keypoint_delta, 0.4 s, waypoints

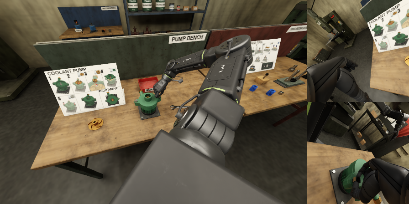R 35 473 480, -15 99 5, -69 -7 -72, 6, tips 15 25 90, 16 50 92, 5 38 53, -8 35 47, -18 35 43. L -476 292 121, 0 100 0, 83 0 -56, 81, tips 13 10 103, 18 -89 104, 3 -90 105, -11 -90 102, -24 -88 86. Base. Head -56 48. Camera 597, 0 74 67, 100 0 0

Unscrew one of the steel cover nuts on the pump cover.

R503501503484498491501499490t500501500i500499500m500500500r500500500l500500500 L500500500500500500500501500 B500500500 E501500
